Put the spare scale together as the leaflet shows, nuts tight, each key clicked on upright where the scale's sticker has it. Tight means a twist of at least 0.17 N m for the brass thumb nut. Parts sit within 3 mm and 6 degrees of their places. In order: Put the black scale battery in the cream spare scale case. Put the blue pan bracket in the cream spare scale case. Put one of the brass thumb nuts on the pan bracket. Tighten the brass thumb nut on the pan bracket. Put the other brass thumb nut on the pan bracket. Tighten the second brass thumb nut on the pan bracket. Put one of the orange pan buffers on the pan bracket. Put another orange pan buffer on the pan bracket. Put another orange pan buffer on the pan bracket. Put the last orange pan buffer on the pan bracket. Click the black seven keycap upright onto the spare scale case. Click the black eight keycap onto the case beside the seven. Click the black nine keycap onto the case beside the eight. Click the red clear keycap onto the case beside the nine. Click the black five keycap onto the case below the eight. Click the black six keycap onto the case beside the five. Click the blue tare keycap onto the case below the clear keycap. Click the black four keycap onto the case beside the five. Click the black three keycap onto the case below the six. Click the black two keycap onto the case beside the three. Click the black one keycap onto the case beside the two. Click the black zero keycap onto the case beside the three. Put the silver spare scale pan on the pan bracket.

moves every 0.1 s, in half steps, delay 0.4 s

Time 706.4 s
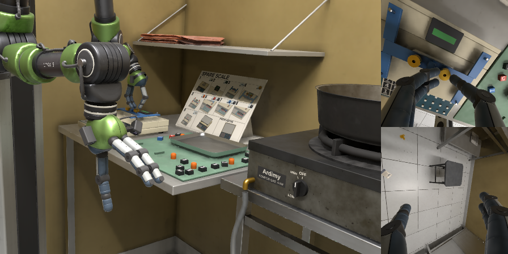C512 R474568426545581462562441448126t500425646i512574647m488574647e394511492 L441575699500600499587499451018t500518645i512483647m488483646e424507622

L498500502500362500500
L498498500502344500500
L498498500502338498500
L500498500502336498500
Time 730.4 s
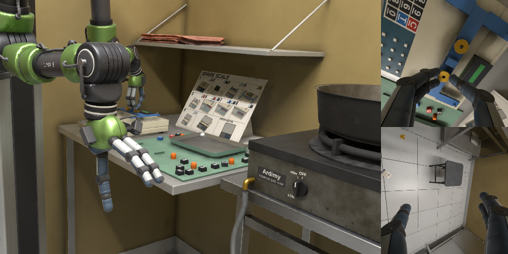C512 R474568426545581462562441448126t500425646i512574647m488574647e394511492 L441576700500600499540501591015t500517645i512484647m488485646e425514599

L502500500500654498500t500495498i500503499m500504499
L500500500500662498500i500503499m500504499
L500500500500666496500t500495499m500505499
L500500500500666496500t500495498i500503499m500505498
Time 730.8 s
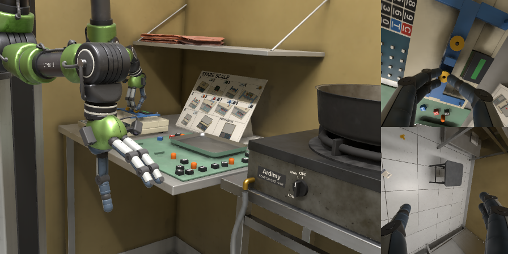C512 R474568426545581462562441448126t500425646i512574647m488574647e394511492 L441577699499600499564501577009t500513644i512487646m488487646e425514600

L498496500499646496500i500502499
L498492500498600498500t500499500i500499500m500501499
L498488500498532498500t500504501i500495501m500497500
L498490500498454500500t500506502i500493502m500495501
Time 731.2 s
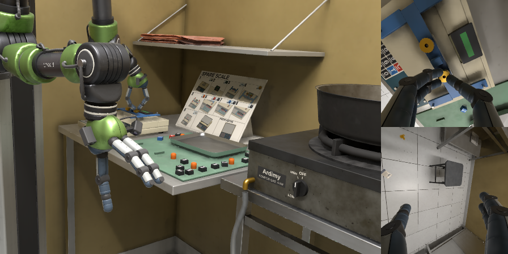C512 R474568426545581462562441448126t500425646i512574647m488574647e394511492 L441577699499600500600501503007t500512644i512489645m488488646e424511611

L498492500500394500500t500506502
L498496498500358500500t500504501
L500496498500342498500
L500498498502338498500
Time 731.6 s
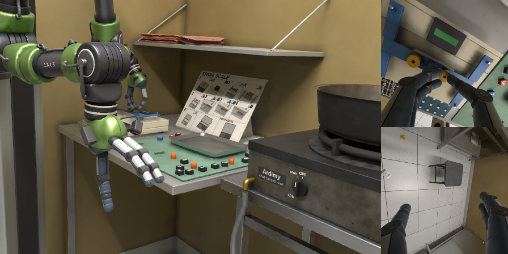C512 R474567426545581462562441448126t500425646i512574647m488574647e394511492 L441576700500600500592500461012t500515645i512486646m488486646e424508621

L502500500502340498500
L500500502504348499500
L500498504504362499500t500496500i500503500m500503500
L500502504506400499500t500496499i500503499m500502500
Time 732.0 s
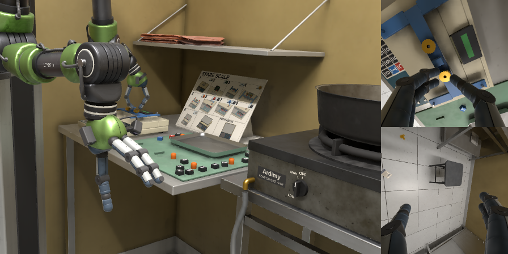C512 R474568426545581462562441448126t500425646i512574647m488574647e394511492 L441576700499600499596501526019t500519646i512483647m488483646e424511611

L502506502506448499500t500497500i500503500m500502500
L502508500504516500500t500497499i500503499m500502499
L500506498502572500500t500493497i500506498m500506498
L500504498500616500500t500490496i500508497m500509497
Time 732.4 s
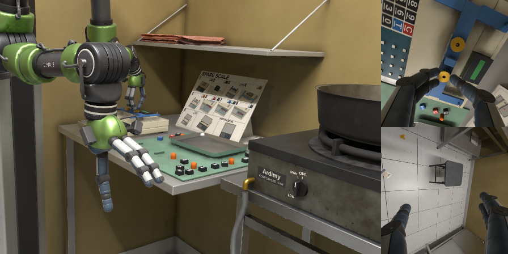C512 R474568426545581462562441448126t500425646i512574647m488574647e394511492 L440576700500600499543501590015t500516645i512484647m488485646e425514599

L498502500500642500500i500506498m500507498
L500502500500656498500t500494498
L500502500500664498500
L498502498500668496500t500495498m500505498
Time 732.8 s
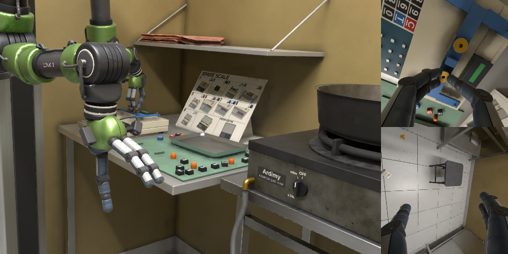C512 R474568425545581462562441448126t500425646i512574647m488574647e394511492 L441577700500600499560501580007t500511643i512488645m488487645e425514600

L498502498500668496500i500504498
L498498498499638496500t500497499i500503499m500503499
L498492498498590498500t500501500i500498500m500499500
L498490498t500505502i500495501m500496501
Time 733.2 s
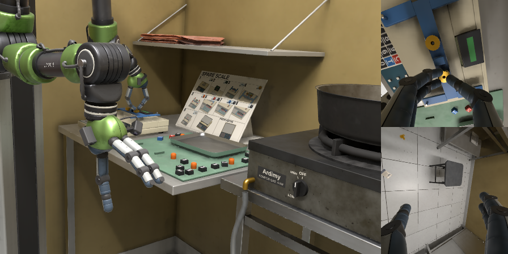C512 R474568426545581462562441448126t500425646i512574647m488574647e394511492 L441577700499600499598501521007t500512643i512489646m488487646e424512608

Lt500506502i500493501m500495501
Li500495501
Lm500497501
hold
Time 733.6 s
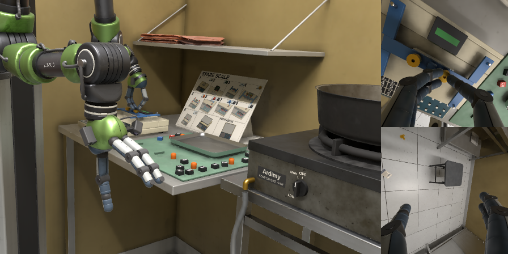C512 R474567426545581462562441448126t500425646i512574647m488574647e394511492 L441577700500600500589500454009t500514644i512488645m488487645e424507622

hold
hold
hold
L500498500500452500500
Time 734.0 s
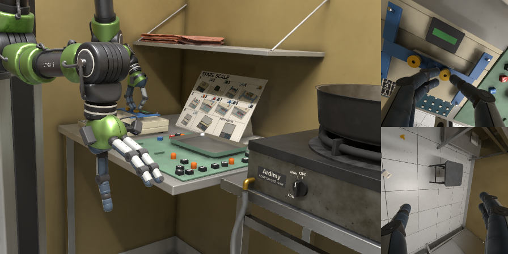C512 R474568426545581462562441448126t500425646i512574647m488574647e394511492 L441576699500600500587500451018t500518646i512483646m488483646e424507622

L500498500500404500500
L500498498500362500500
L500498498502344498500
L500498498502338498500
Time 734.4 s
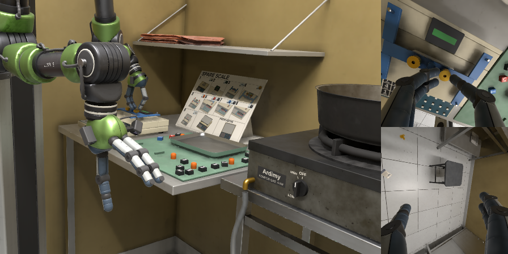C512 R474567426545581462562441448126t500425646i512574647m488574647e394511492 L441576700500600500589500454018t500518646i512483646m488483647e424507622

L500498500502338498500
L500496500504344499500
L500496502504352499500t500499500m500501500
L500500502506384499500t500498499i500501500
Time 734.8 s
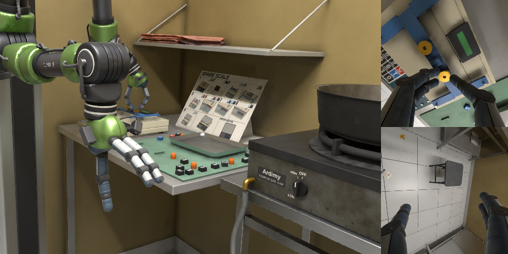C512 R474568426545581462562441448126t500425646i512574647m488574647e394511492 L441576700499600499596501528019t500518646i512483646m488483647e424512609

L502506502506426499500t500495498i500503499m500504499
L502508500504490500500t500499500i500501500m500501500
L500508498502550500500t500496499i500503499m500504499
L498504498500600500500t500493498i500505499m500506498
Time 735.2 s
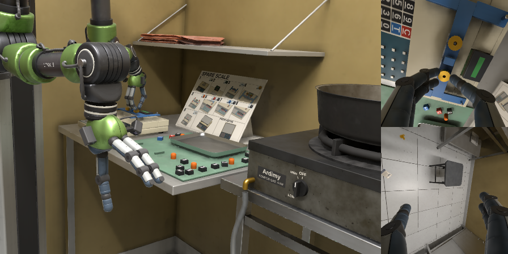C512 R474568426545581462562441448126t500425646i512574647m488574647e394511492 L441576700500600498547501588018t500518645i512483646m488483647e425514599

L498502500500632500500t500491497i500507498m500507498
L500500502500652498500
L500502502500660498500
L498502500500664496500
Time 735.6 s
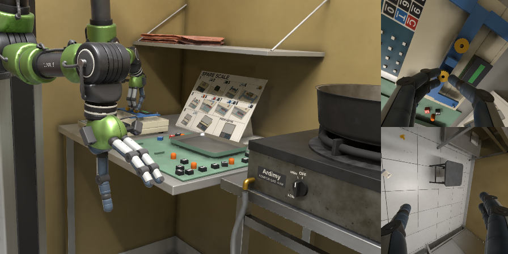C512 R474568426545581462562441448126t500425646i512574647m488574647e394511492 L441577700500600500548500587012t500514644i512485646m488486646e425514598

L498502500500666496500t500496499i500503499
L498500500500652496500m500504499
L500494502498608498500t500499500i500500499m500501499
L500492502498548498500t500504501i500496501m500497500
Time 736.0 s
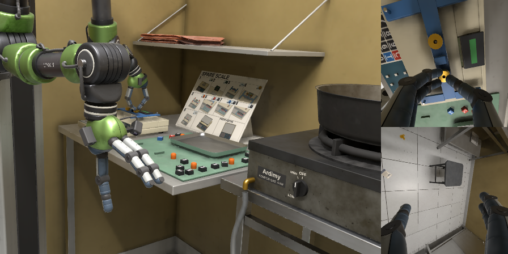C512 R474568426545581462562441448126t500425646i512574647m488574647e394511492 L441577699499600499596501529006t500511643i512488645m488488646e424512607

L500490504498468500500t500507502i500494502m500495501
L498492502500406500500t500508502m500495501
L498494498500364500500t500505501i500497501
L499496496502344498500
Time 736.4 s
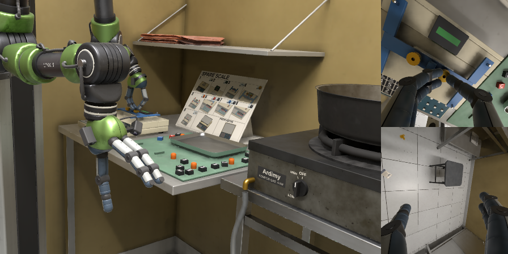C512 R474568426545581462562441448126t500425646i512574647m488574647e394511492 L441577699500600500591500458006t500511644i512489645m488488646e424508620

L500496498502338498500
L500496500502338498500
L500496500502346498500
L500498500504356499500t500498500i500503500m500502500
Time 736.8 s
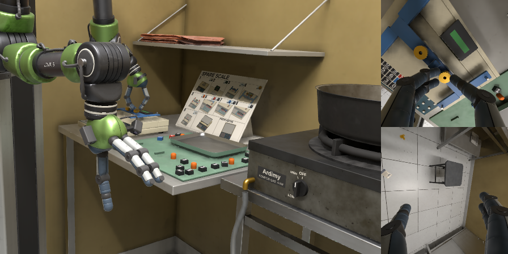C512 R474567426545581462562441448126t500425646i512574647m488574647e394511492 L441576700499600499600501500019t500519645i512483647m488483646e424510616

L500502502506392499500i500502499
L500506502t500499500i500502500m500501500
L500508502504502500500t500498499i500502499m500501499
L500506498502562500500t500494498i500505499m500504499
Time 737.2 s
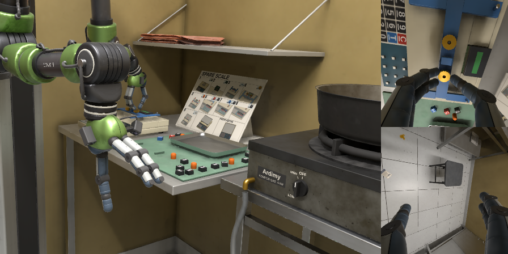C512 R474568426545581462562441448126t500425646i512574647m488574647e394511492 L441576700500600498559502581019t500519645i512483647m488483646e425513601

L500504498500608500500t500491497i500508498m500507498
L500500500500638500500t500491497i500507498m500507498
L500500502500654498500t500494498
L500500502500662498500
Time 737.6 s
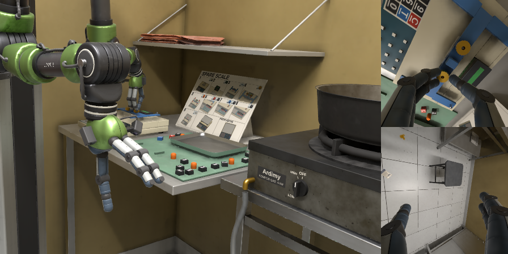C512 R474568426545581462562441448126t500425646i512574647m488574647e394511492 L441577700500600500540500592015t500517645i512485646m488484646e425514598

L500500500500666496500
L500500500500666496500
L500498500499644496500t500497499
L498492500498598498500t500501500i500499499m500501499
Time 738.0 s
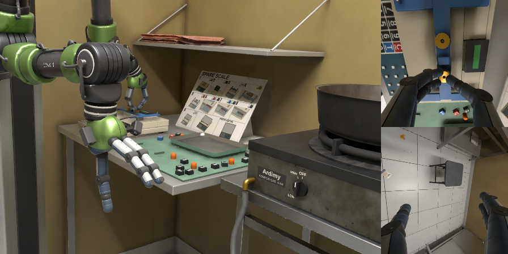C512 R474568426545581462562441448126t500425646i512574647m488574647e394511492 L441577699499600499589501545006t500511643i512489646m488487646e425513605

L498490500498532498500t500505502i500495501m500497501
L498490500500456500500t500507502i500493501m500495501
L498492500500396500500t500506502
L498494498500358500500
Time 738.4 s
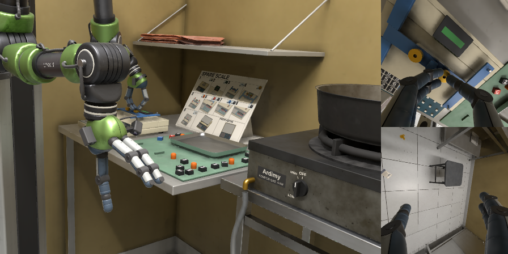C512 R474568426545581462562441448126t500425646i512574647m488574647e394511492 L441577699500600500594500465006t500512643i512490645m488487645e424509619

L500494498500342498500
L500496498502338498500
L502498500502340498500
L502498500504348499500
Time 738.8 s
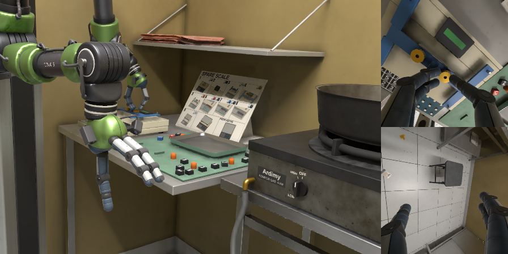C512 R474567426545581462562441448126t500425646i512574647m488574647e394511492 L441576700499600499600501494018t500518645i512483646m488483646e424510615

L502498502504362499500t500496500i500503500m500503500
L500502504506400499500t500497499i500502500m500502500
L500506504506448501500t500497500i500502500m500503500
L500506500504516500500t500497499i500502499
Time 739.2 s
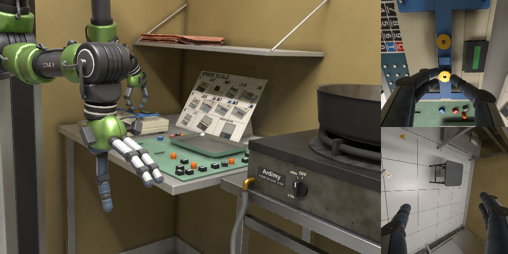C512 R474568426545581462562441448126t500425646i512574647m488574647e394511492 L441576700499600498577502564019t500519645i512483646m488483646e424513605

L500504498502572500500t500495498i500504499m500505498
L500502496500614500500t500495498
L500502500500640500500t500495498i500504499m500504498
L502502500500656498500m500504499
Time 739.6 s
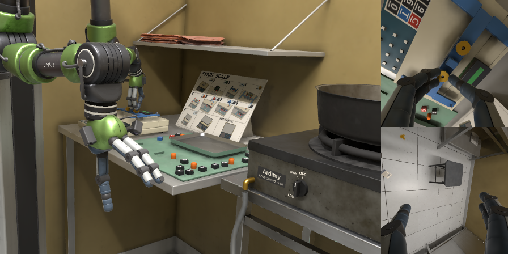C512 R474568426545581462562441448126t500425646i512574647m488574647e394511492 L441577700501600500536500593014t500516645i512485646m488484647e425514598

L502502500500664498500t500496499i500503499
L500502498500666496500t500495498m500505499
L498502498499666496500t500494498i500503499
L498498498499636496500t500496499i500502499m500504499
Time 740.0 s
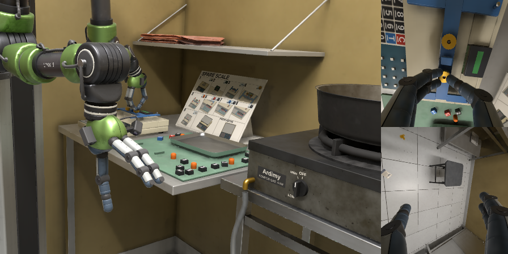C512 R474568426545581462562441448126t500425646i512574647m488574647e394511492 L441577700499600499580501560007t500512643i512489645m488487645e425513602

L499492496498588498500t500501500i500498500m500500499
L499490496498544498500t500505502i500494502m500496501
Lt500506502i500493502m500495501
Li500495501
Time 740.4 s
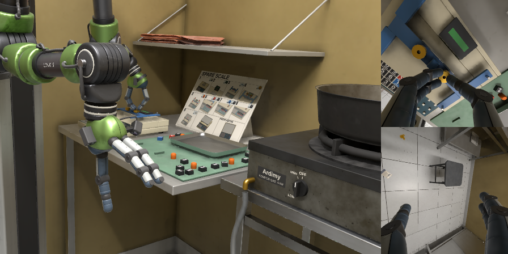C512 R474568426545581462562441448126t500425646i512574647m488574647e394511492 L441577700499600501597501477007t500512644i512489645m488488645e424510616

hold
hold
Lt500501500
hold
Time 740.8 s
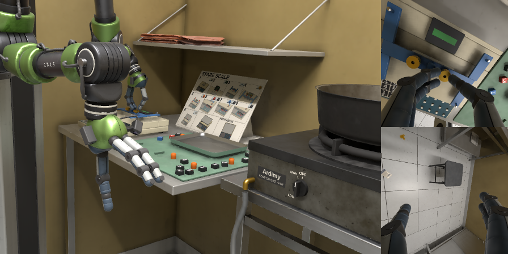C512 R474567426545581462562441448126t500425646i512574647m488574647e394511492 L441576699500600500587500451017t500517645i512483647m488484646e424507622

hold
L500498500500452500500
L500498500500404502500
L500498500500362500500
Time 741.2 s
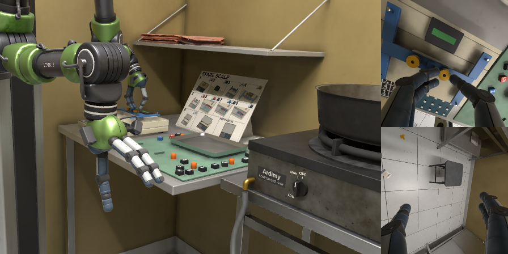C512 R474568426545581462562441448126t500425646i512574647m488574647e394511492 L441576699500600500587500451018t500518646i512483646m488483646e424507622

L500498498500344500500
L498498500502338498500
L498498500502338498500
L498498500504344499500
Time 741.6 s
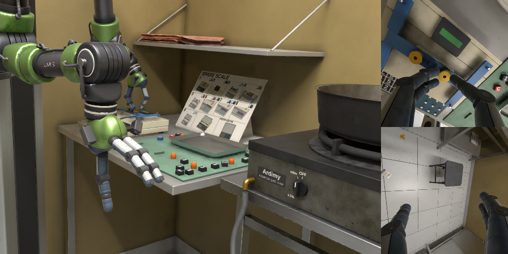C512 R474567426545581462562441448126t500425646i512574647m488574647e394511492 L441576700499600500597501476019t500519646i512483646m488483646e424508620

L500496500504352499500t500499500
L500500502506384499500t500498499i500501500m500501500
L501506504506426499500t500495498i500504499m500503499
L500508502504490500500t500499500i500501500m500501500
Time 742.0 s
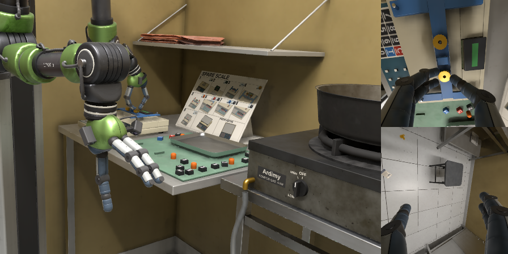C512 R474568426545581462562441448126t500425646i512574647m488574647e394511492 L441576700499600498582502557019t500519646i512483646m488483646e424512606

L500508500502550500500t500496499i500503499m500503499
L498504498500600500500t500493497i500505498m500506498
L500502500500632500500t500491497i500507498m500507498
L500500500500652498500m500505499
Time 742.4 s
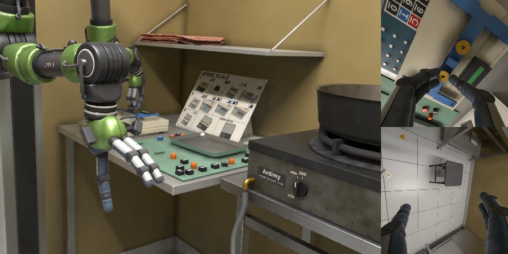C512 R474568426545581462562441448126t500425646i512574647m488574647e394511492 L441577700501600500536500593014t500516644i512484646m488484646e425514598

L500500500500660498500
L500502500500664496500
L500502500500666496500
L498500498499652496500i500502499
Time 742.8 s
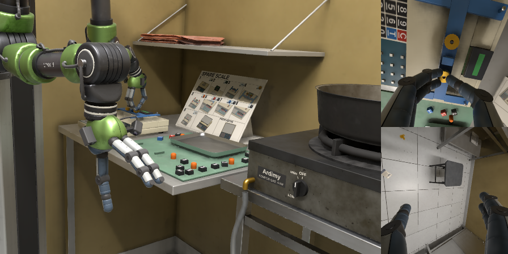C512 R474568426545581462562441448126t500425646i512574647m488574647e394511492 L441577700499600499582501558006t500511643i512489645m488487645e425513604

L498494498498608498500t500499500i500499500m500502499
L498490500498548498500t500504501i500496501m500497500
L500490500498468500500t500507502i500493502m500495501
L500492500500406500500t500507502
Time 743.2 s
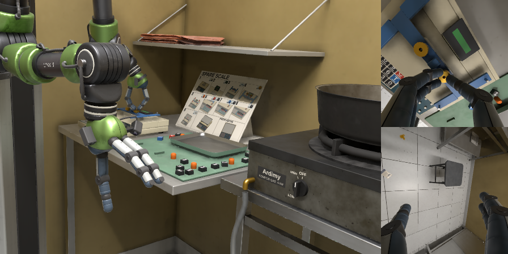C512 R474568426545581462562441448126t500425646i512574647m488574647e394511492 L441577700499600500599501486006t500511643i512489645m488487645e424510614

L498494498500364500500
L499496496500344500500
L498496498502338498500
L500498500502338498500
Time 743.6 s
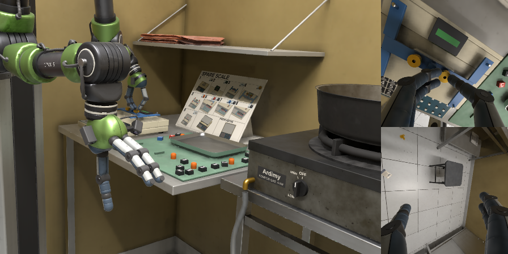C512 R474567426545581462562441448126t500425646i512574647m488574647e394511492 L441576700500600500593500464014t500516645i512485646m488485646e424508621

L500498502504346499500
L500498502504356499500t500497500i500503500m500502500
L500502504506392499500t500498499i500502499m500501499
L502506502t500498500i500502500m500501500
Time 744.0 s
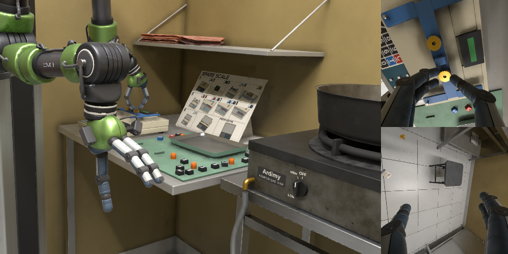C512 R474568426545581462562441448126t500425646i512574647m488574647e394511492 L441576700499600498591502542019t500519645i512483647m488483646e424512609

L502506502504502500500t500498500i500502500m500501500
L502506498502562500500t500494498i500504499m500504499
L500502498500608500500t500490496i500507497m500507498
L500502498500638500500t500490496i500508497m500507498
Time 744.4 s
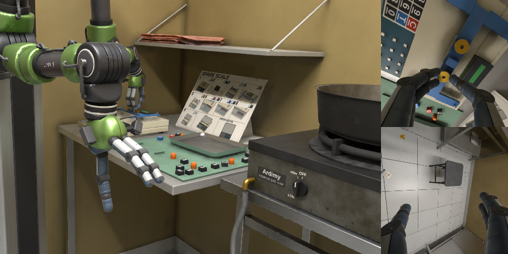C512 R474568426545581462562441448126t500425646i512574647m488574647e394511492 L441577700500600499540501591016t500517645i512484646m488484646e425514599

L500500500500654498500t500494498i500505499
L500502500500662498500t500495498i500505498
L500502500500666496500
L498502500500666496500
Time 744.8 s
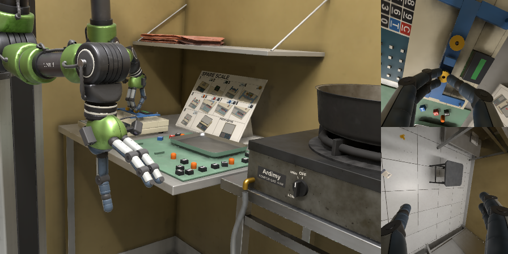C512 R474568426545581462562441448126t500425646i512574647m488574647e394511492 L441577699499600499571501570006t500510643i512488645m488487645e425513602

L498498500499644496500t500496499i500504499
L498492500498598498500t500500501i500501500m500501500
L498490500t500505502i500496501m500497501
L498490500t500507502i500494501m500495501
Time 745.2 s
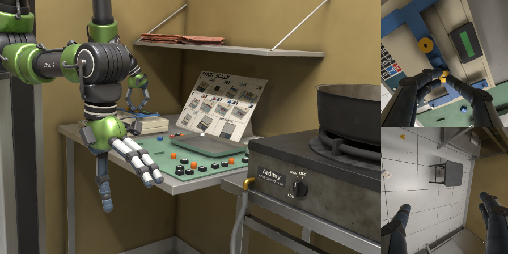C512 R474568426545581462562441448126t500425646i512574647m488574647e394511492 L441577699499600500600501503006t500511643i512489645m488487646e424511611

Lt500507502i500494501m500495501
Lt500504501
hold
hold
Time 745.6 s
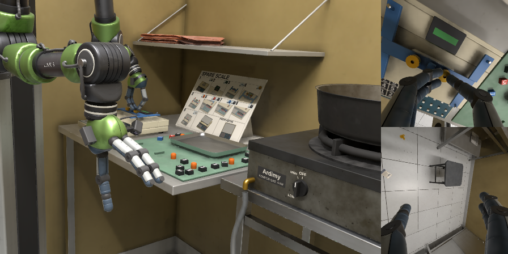C512 R474567426545581462562441448126t500425646i512574647m488574647e394511492 L441577700500600500588500453009t500513644i512488646m488487646e424507622

hold
L500498500500452500500
L500498502500404500500
L500498500500362500500
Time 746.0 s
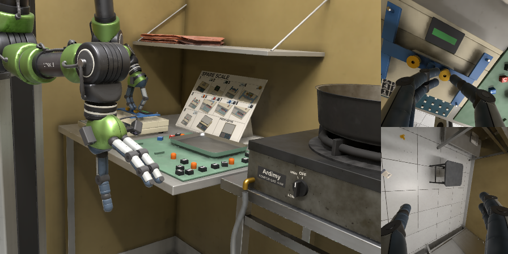C512 R474568426545581462562441448126t500425646i512574647m488574647e394511492 L441576699500600500587500451019t500518646i512483646m488483647e424507623

L498496498502344498500
L498496498502338498500
L500498500502338498500
L502498500504344499500
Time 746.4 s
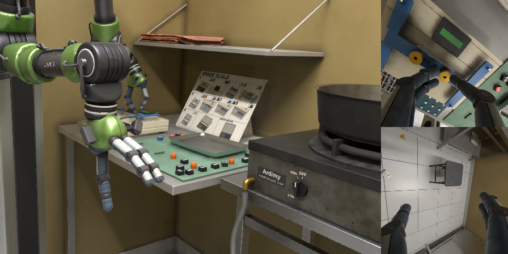C512 R474567426545581462562441448126t500425646i512574647m488574647e394511492 L441576700499600499599501486019t500519646i512483646m488483647e424509617

L502498500504352499500t500499500m500501500
L502500502506384499500t500498500i500501500
L500504504506426499500t500494498i500504499m500504499
L500506502504490500500t500498500i500501500m500502500
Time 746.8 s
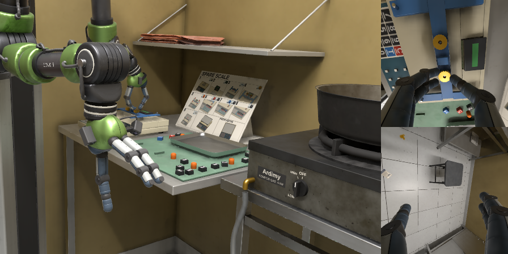C512 R474568426545581462562441448126t500425646i512574647m488574647e394511492 L441576700499600498576502565019t500519646i512483646m488483647e425513603

L500508500502550500500t500495498i500504499m500504499
L500504498500600500500t500500501i500500501m500501500
L500502500500632500500t500496499i500503499m500503499
L498500500502652498500t500493497i500505498m500505498
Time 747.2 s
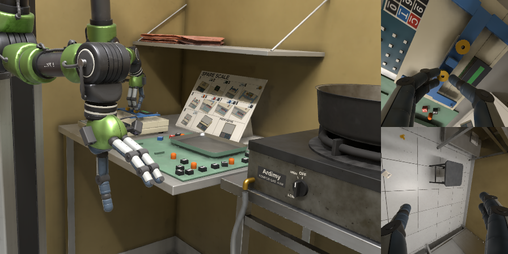C512 R474568426545581462562441448126t500425646i512574647m488574647e394511492 L441577700501600500536500593013t500515645i512485646m488484646e425514598

L498500500502662498500t500496498i500503499m500502499
L498502500500666496500t500496499i500503500m500503500
L500502498499666496500t500496499m500503499
L500500496499652496500t500497499i500501499m500504499
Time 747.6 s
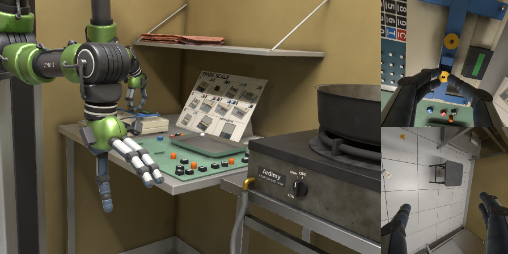C512 R474568426545581462562441448126t500425646i512574647m488574647e394511492 L441577700499600499575502566010t500514645i512486646m488486646e425513602

L501494494496608498500t500501500i500497500m500499500
L499492492496548498500t500508501i500491501m500493501
L497492494498470500500t500511502i500488502m500490501
L496492498500406500500
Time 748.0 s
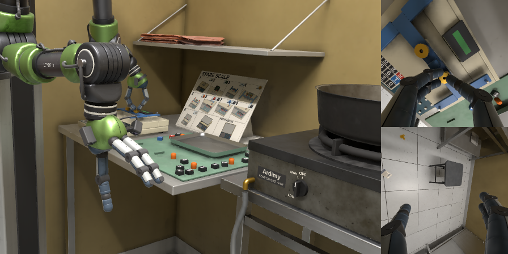C512 R474568426545581462562441448126t500425646i512574647m488574647e394511492 L441577700499600501599501486006t500512644i512490645m488487645e424510614

L498494498500364500500
L500496500500344498500
L500496500500338498500t500501500
L500496502502338498500
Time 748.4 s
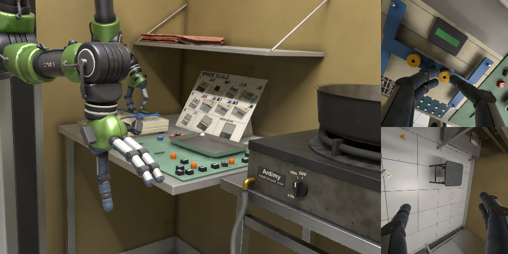C512 R474567426545581462562441448126t500425646i512574647m488574647e394511492 L441577700499600500596501472025t500521645i512480646m488479646e424509619

L500496502504346499500
L502496502504356499500
L501500504506392499500
L501506504
